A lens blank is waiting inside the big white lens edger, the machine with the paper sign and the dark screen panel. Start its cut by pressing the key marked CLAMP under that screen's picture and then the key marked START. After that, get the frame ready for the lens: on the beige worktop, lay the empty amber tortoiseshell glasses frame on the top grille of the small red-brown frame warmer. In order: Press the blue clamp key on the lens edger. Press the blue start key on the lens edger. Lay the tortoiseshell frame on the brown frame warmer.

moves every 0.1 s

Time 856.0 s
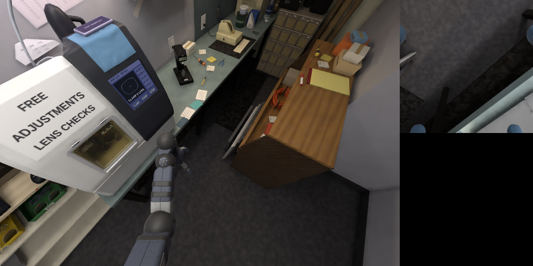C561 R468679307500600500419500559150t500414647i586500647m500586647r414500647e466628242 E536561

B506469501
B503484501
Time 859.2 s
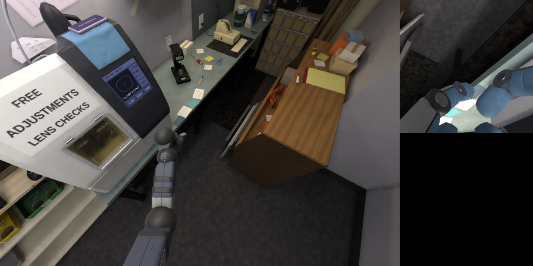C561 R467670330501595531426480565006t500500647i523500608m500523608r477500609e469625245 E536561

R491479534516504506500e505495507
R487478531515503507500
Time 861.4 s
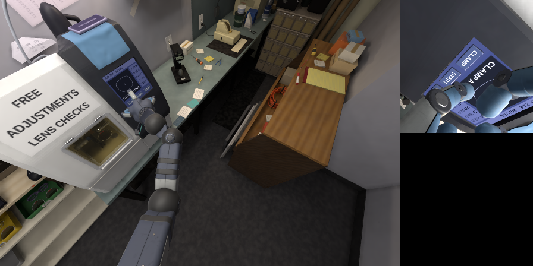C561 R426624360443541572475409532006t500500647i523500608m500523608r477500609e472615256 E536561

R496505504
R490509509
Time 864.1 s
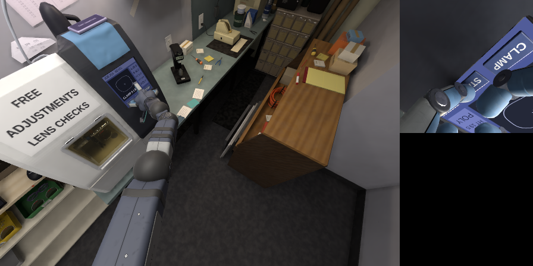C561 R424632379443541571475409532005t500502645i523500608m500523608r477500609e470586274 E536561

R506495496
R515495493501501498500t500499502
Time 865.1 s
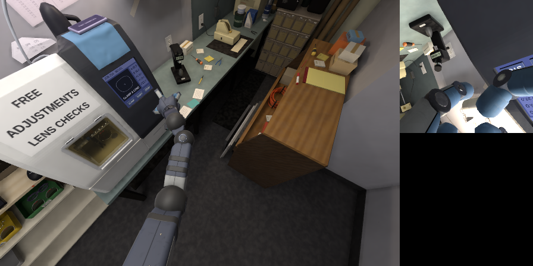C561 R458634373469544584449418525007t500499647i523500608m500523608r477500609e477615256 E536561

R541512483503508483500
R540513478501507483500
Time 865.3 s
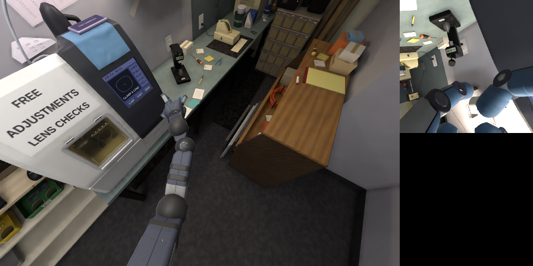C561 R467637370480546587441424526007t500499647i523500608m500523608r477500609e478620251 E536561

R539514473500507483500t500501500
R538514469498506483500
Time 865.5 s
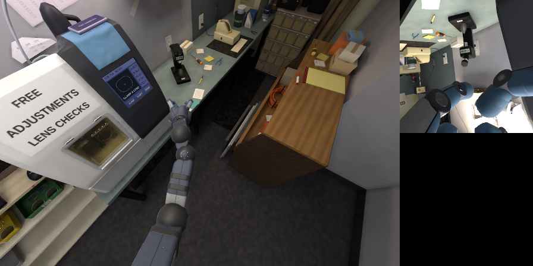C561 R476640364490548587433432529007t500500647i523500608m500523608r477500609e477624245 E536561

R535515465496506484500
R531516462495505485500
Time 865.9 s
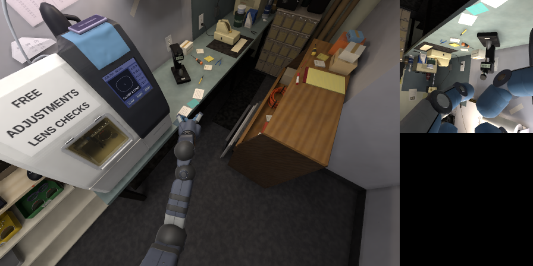C561 R490646347507554584422451538006t500500647i523500608m500523608r477500609e476633232 E536561

R519515454491502489500
R515514456491501491500
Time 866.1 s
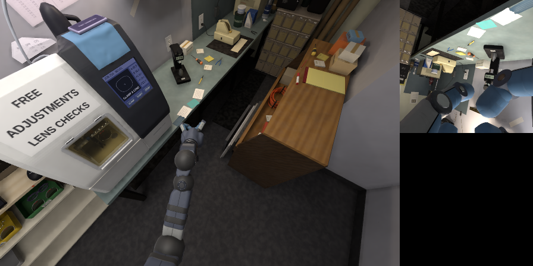C561 R494650337513558580419460542006t500500647i523500608m500523608r477500609e475636225 E536561

R510513460492500493500
R506511468493499495500
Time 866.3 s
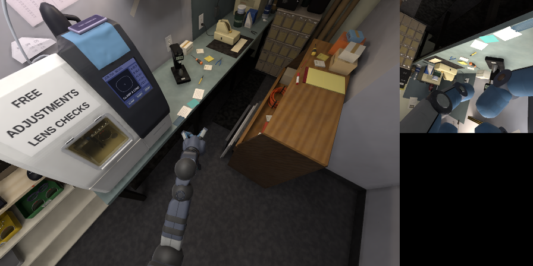C561 R497653328516562577417467544006t500500647i523500608m500523608r477500609e474638219 E536561

R503508476494499496500
R502504486
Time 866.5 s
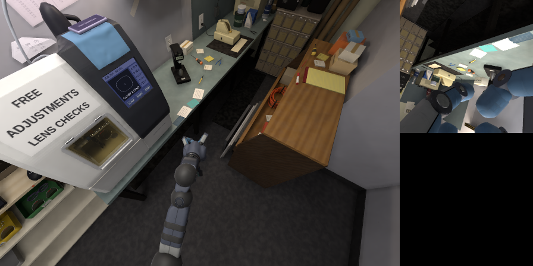C561 R497654323517565574415471545006t500500647i523500608m500523608r477500609e473639216 E536561

hold
hold
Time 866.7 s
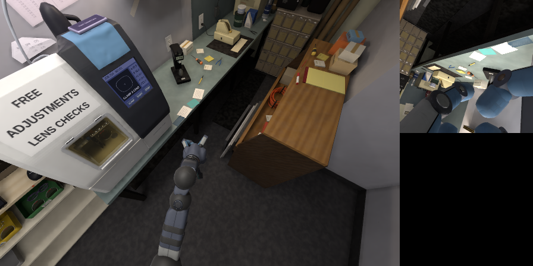C561 R497655321517566574415472545006t500500647i523500608m500523608r477500609e473639214 E536561

hold
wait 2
E504500
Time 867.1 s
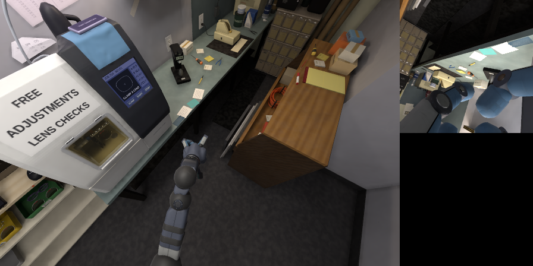C561 R497655321517566574415472545006t500500647i523500608m500523608r477500609e473639215 E536561

E520498
E547495
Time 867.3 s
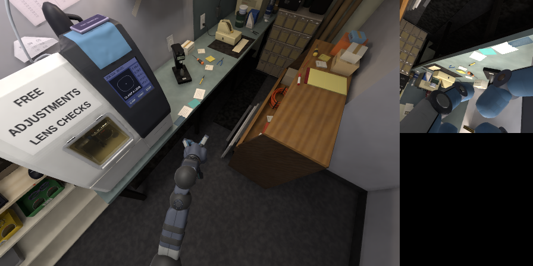C560 R499655321519566573416472547006t500500647i523500608m500523608r477500609e472639215 E537561

E578491
E608488
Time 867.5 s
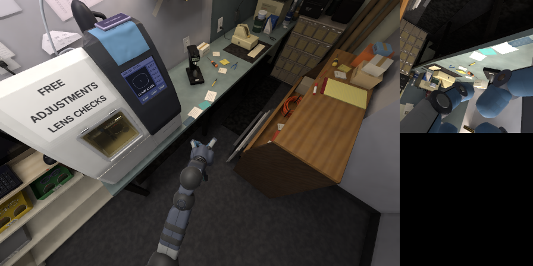C560 R511655320529566570423472558006t500500647i523500608m500523608r477500609e470639219 E545560

E633486
E651484
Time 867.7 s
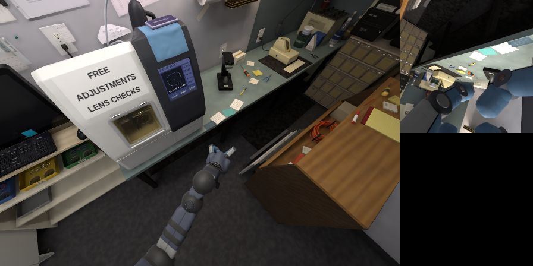C558 R533656313546566560441472576006t500500647i523500608m500523608r477500609e467640226 E560558

E660483
E659483
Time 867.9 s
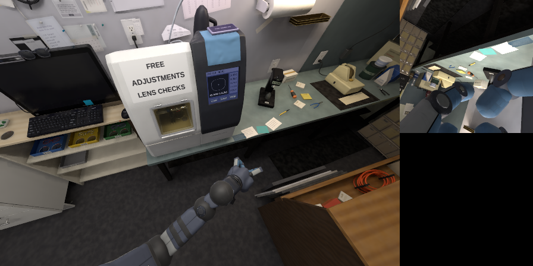C556 R558656296564566541470472591006t500500647i523500608m500523608r477500609e466640236 E580556

E649484
E631486
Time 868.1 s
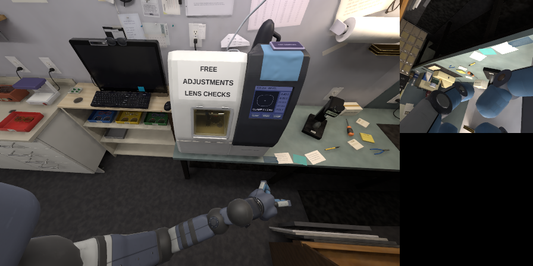C554 R575657272573566518502472596006t500500647i523500608m500523608r477500609e469641246 E599554

E605489
E572493
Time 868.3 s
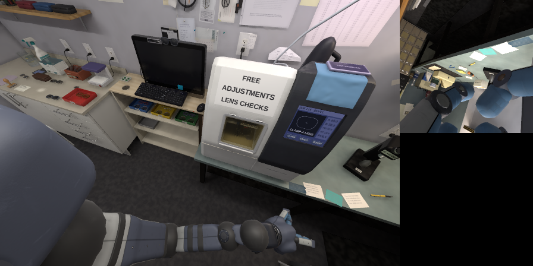C552 R582657251576566498526472592006t500500647i523500608m500523608r477500609e473641253 E614552

hold
hold
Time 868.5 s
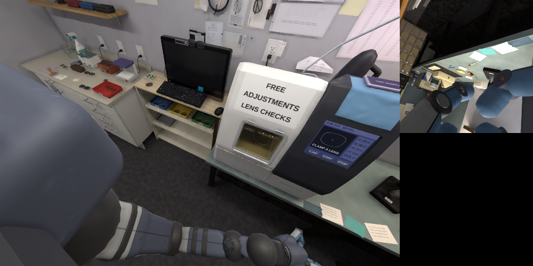C552 R584657240575566489537472589006t500500647i523500608m500523608r477500609e475642255 E621552

hold
hold
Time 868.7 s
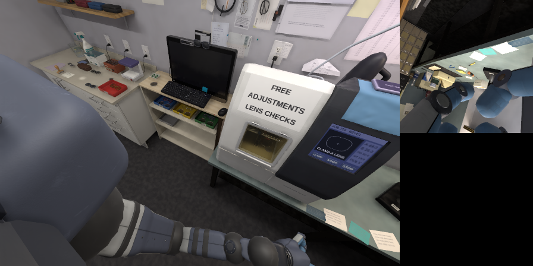C551 R584657239575566488539472588006t500500647i523500608m500523608r477500609e476642256 E622552

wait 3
Rt500497501i501500502m500501502r500500502
Rt500480507i507500517m500507517r494500517
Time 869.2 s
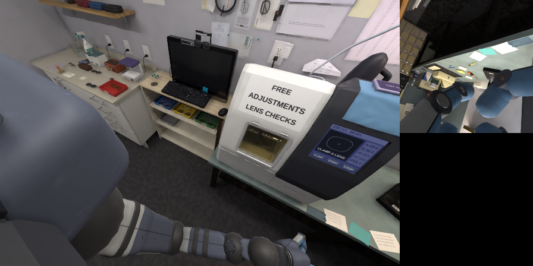C551 R584657239575566488539472588007t500500647i523500609m500523609r477500609e476642256 E622552

Rt500454509i528500535m500528535r472500535
Rt500429501i552500535m500552535r448500535
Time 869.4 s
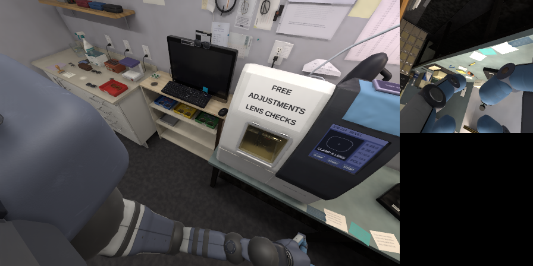C551 R584657239575566488539472588035t500479654i531500627m500531627r469500627e476642256 E622552

Rt500437494i555500520m500554520r446500520
Rr464500504
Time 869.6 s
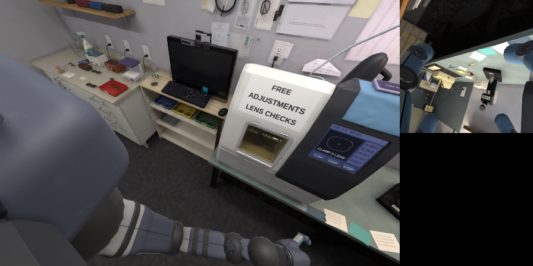C551 R584657239575566488539472588122t500432653i570500649m500570649r430500649e476642256 E622552

Rt500482494i516500498m500516498r484500498
hold
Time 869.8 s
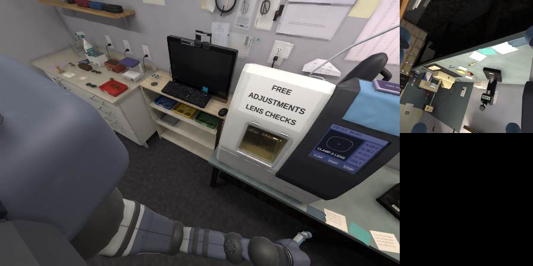C551 R584657239575566488539472588150t500417648i585500647m500584647r416500647e476642256 E622552

hold
hold
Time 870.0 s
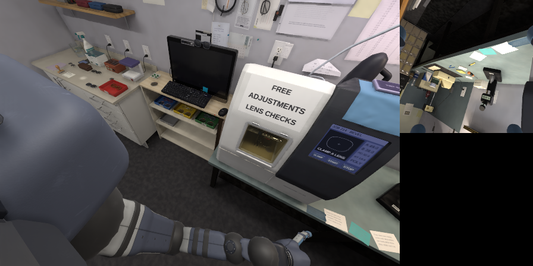C551 R584657239575566488539472588150t500414647i586500647m500585647r414500647e476642256 E622552

Rm500501500 B497501500
B494502500
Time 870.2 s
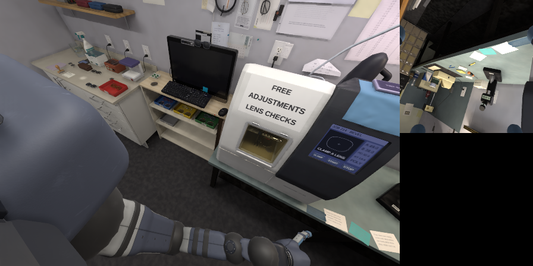C552 R584657239575565488539472588150t500414647i586500647m500586647r414500647e476642256 E622552

B491503500
B487504500
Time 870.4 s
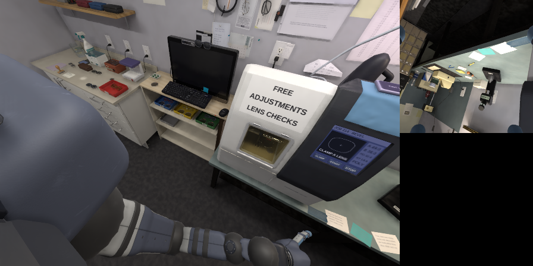C551 R584657239575566488539472588150t500414647i586500647m500586647r414500647e476642256 E622552

B484505500
B480505500
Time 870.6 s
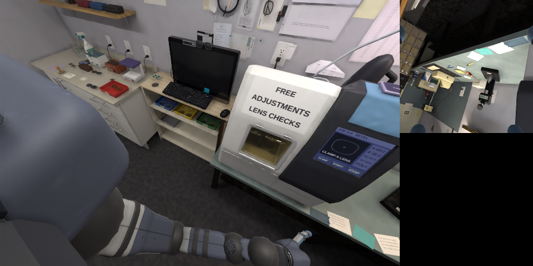C551 R584657239575566488539472588150t500414647i586500647m500586647r414500647e476642256 E622552

B477506499
B474507499
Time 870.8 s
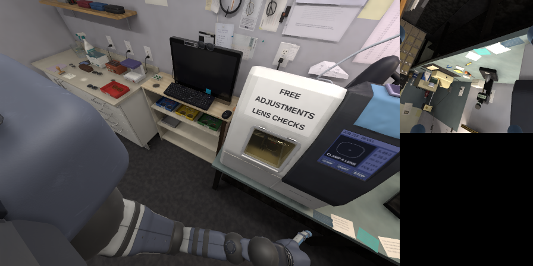C551 R584657239575566488539472588150t500414647i586500647m500586647r414500647e476642256 E622552

B471508500
B468509500
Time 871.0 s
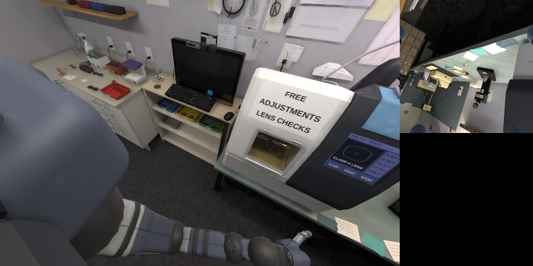C551 R584657239575566488539472588150t500414647i586500647m500586647r414500647e476642256 E622552

B464510499
B461511499
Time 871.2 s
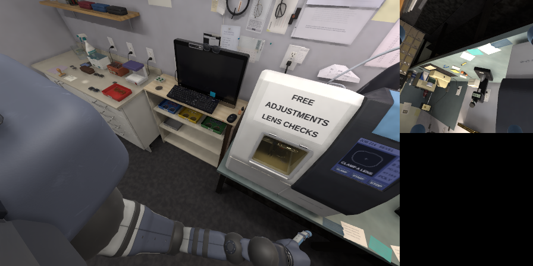C551 R584657239575566488539472588150t500414647i586500647m500586647r414500647e476642256 E622552

B458512499
B456512500
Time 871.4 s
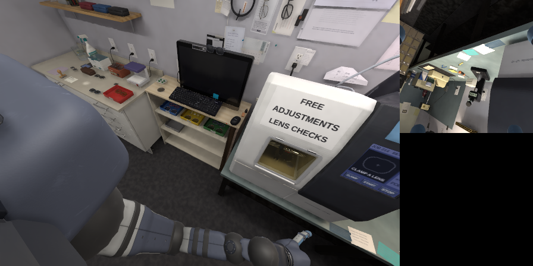C551 R584657239575566488539472588150t500414647i586500647m500586647r414500647e476642256 E622552

B453513500
B451514499
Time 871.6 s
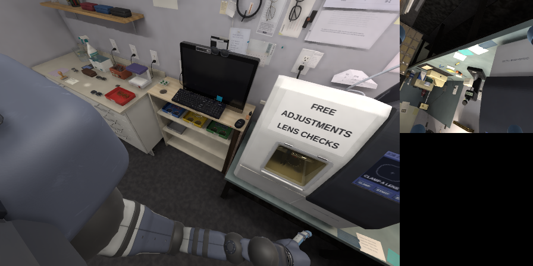C551 R584657239575566488539472588150t500414647i586500647m500586647r414500647e476642256 E622552

B448515499
B445515499
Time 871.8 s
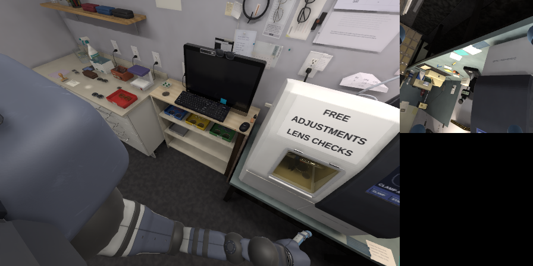C551 R584657239575566488539472588150t500414647i586500647m500586647r414500647e476642256 E622552

B443516499
B441517499
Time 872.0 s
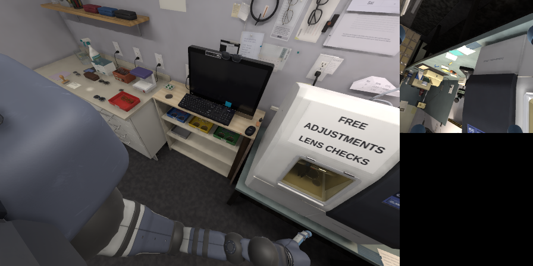C551 R584657239575566488539472588150t500414647i586500647m500586647r414500647e476642256 E622552

B439517499
B437517499
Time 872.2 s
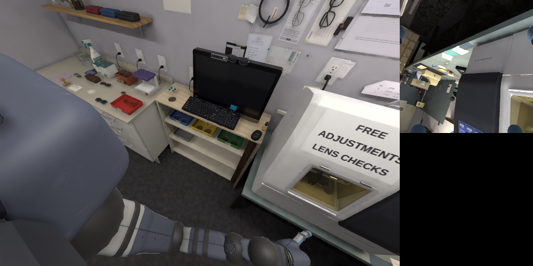C551 R584657239575566488539472588150t500414647i586500647m500586647r414500647e476642256 E622552

B435518499
B434519499
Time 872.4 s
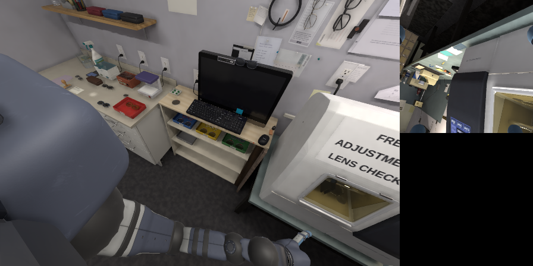C551 R584657239575566488539472588150t500414647i586500647m500586647r414500647e476642256 E622552

B432519499
B431519499
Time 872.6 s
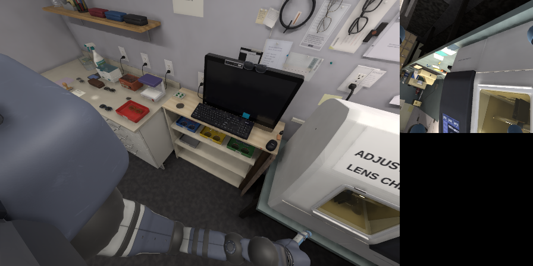C551 R584657239575566488539472588150t500414647i586500647m500586647r414500647e476642256 E622552

B429520499
B428520499
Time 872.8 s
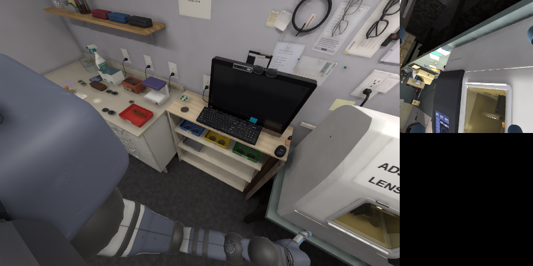C551 R584657239575566488539472588150t500414647i586500647m500586647r414500647e476642256 E622552

B427520499
B427520499
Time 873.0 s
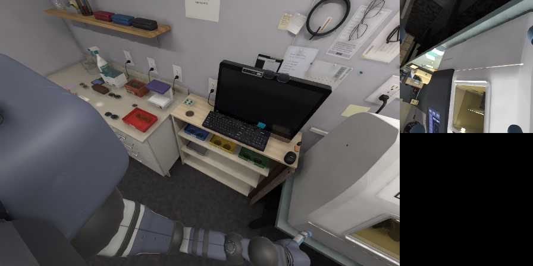C551 R584657239575566488539472588150t500414647i586500647m500586647r414500647e476642256 E622552

B427521499
B426521499
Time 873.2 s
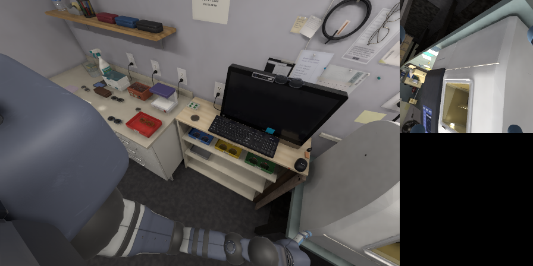C551 R584657239575566488539472588150t500414647i586500647m500586647r414500647e476642256 E622552

B425521499
B425521499
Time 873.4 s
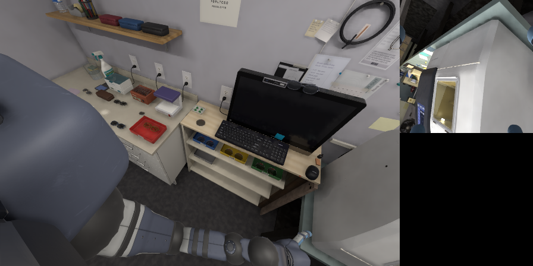C551 R584657239575566488539472588150t500414647i586500647m500586647r414500647e476642256 E622552

B426521499
B426521499
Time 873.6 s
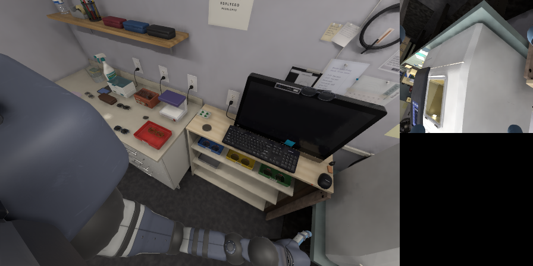C551 R584657239575566488539472588150t500414647i586500647m500586647r414500647e476642256 E622552

B426520499
B426520499
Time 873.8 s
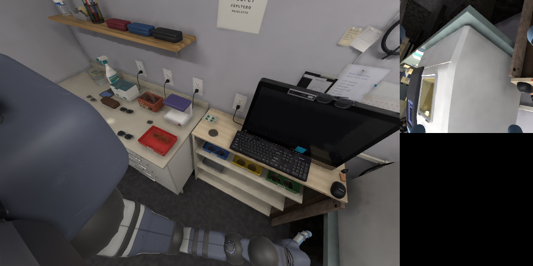C551 R584657239575566488539472588150t500414647i586500647m500586647r414500647e476642256 E622552

B427520499
B428520499
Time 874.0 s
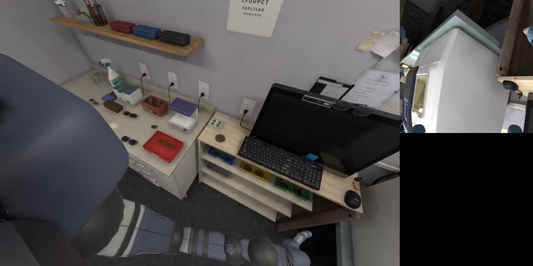C551 R584657239575566488539472588150t500414647i586500647m500586647r414500647e476642256 E622552

B430520499
B431520499
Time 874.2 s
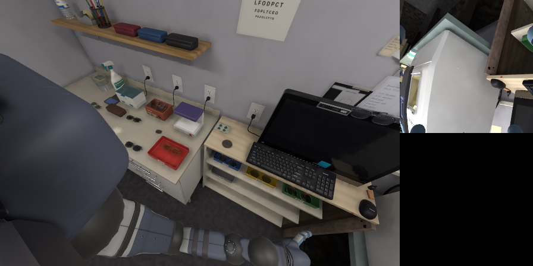C551 R584657239575566488539472588150t500414647i586500647m500586647r414500647e476642256 E622552

B432519499
B433519499
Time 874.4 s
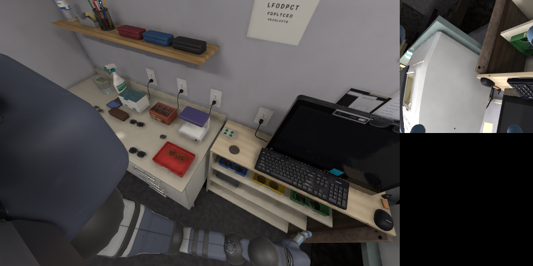C551 R584657239575566488539472588150t500414647i586500647m500586647r414500647e476642256 E622552

B434518499
B436518499
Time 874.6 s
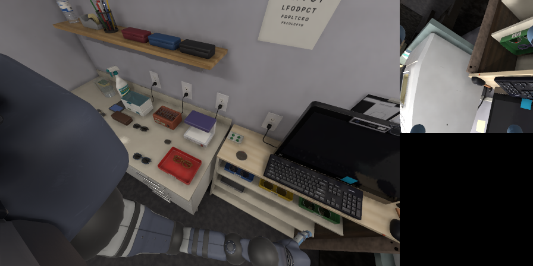C551 R584657239575566488539472588150t500414647i586500647m500586647r414500647e476642256 E622552

B438517499
B440517499
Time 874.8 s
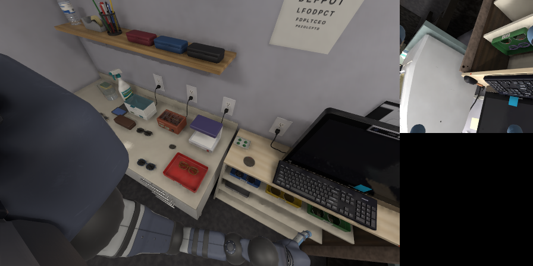C551 R584657239575566488539472588150t500414647i586500647m500586647r414500647e476642256 E622552

B442516499
B445516499
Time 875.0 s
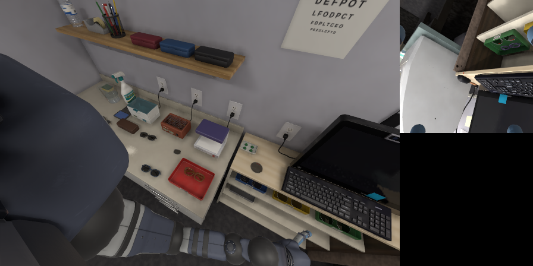C551 R584657239575566488539472588150t500414647i586500647m500586647r414500647e476642256 E622552

B447515499
B450514499
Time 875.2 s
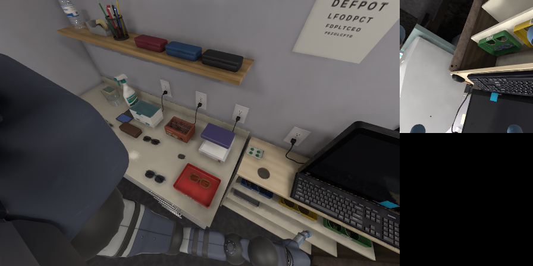C551 R584657239575566488539472588150t500414647i586500647m500586647r414500647e476642256 E622552

B452513500
B455512500
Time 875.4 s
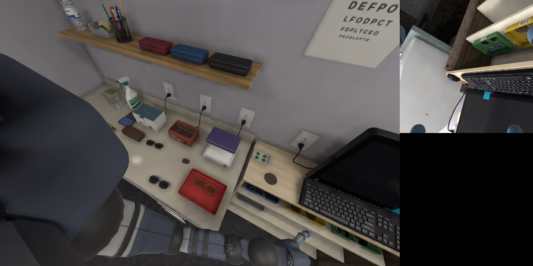C551 R584657239575566488539472588150t500414647i586500647m500586647r414500647e476642256 E622552

B458512499
B461511499
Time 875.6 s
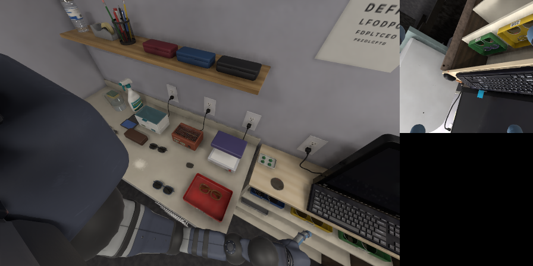C551 R584657239575566488539472588150t500414647i586500647m500586647r414500647e476642256 E622552

B463510499
B466509500
